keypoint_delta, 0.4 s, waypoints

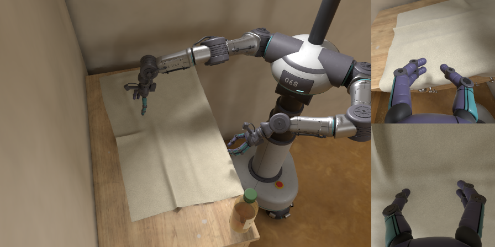R -164 865 773, -27 96 -11, -38 0 93, 70, tips 0 -41 96, 8 40 97, -8 40 97. L 151 849 573, -82 55 -17, -6 21 98, 20, tips 0 16 96, 8 -15 97, -8 -15 97. Camera 1790, 0 78 62, 100 0 0

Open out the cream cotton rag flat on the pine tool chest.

R513516468462479475445475476t500500500i500500500m500500499 L500500500t500500500i500500500m500500500
